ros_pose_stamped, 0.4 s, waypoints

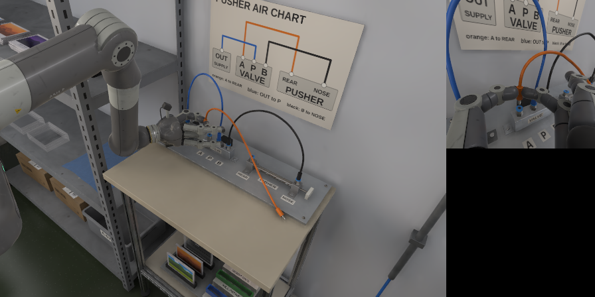R 753 170 125, 98 -19 0, -19 -98 -2, 4, tips 0 -16 156, 30 96 176, 0 11 159, -30 97 176. Camera 207 -579 752, 50 60 -63, 79 -61 5
pose: {position: {x: 0.7529, y: 0.1700, z: 0.1246}, orientation: {x: 0.704, y: -0.073, z: 0.704, w: 0.062}}
gripper: {position: 0.0042}
thumb: {thumb_x: 0.0000, thumb_y: -0.0163, thumb_z: 0.1563}
index: {index_x: 0.0303, index_y: 0.0956, index_z: 0.1758}
middle: {middle_x: 0.0000, middle_y: 0.0112, middle_z: 0.1593}
ring: {ring_x: -0.0303, ring_y: 0.0972, ring_z: 0.1757}

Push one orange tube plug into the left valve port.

pose: {position: {x: 0.7686, y: 0.1667, z: 0.1086}, orientation: {x: 0.700, y: -0.072, z: 0.708, w: 0.061}}
gripper: {position: 0.0000}
thumb: {thumb_x: 0.0000, thumb_y: -0.0032, thumb_z: 0.1493}
index: {index_x: 0.0303, index_y: 0.0953, index_z: 0.1760}
middle: {middle_x: 0.0000, middle_y: -0.0103, middle_z: 0.1453}
ring: {ring_x: -0.0303, ring_y: 0.0974, ring_z: 0.1757}
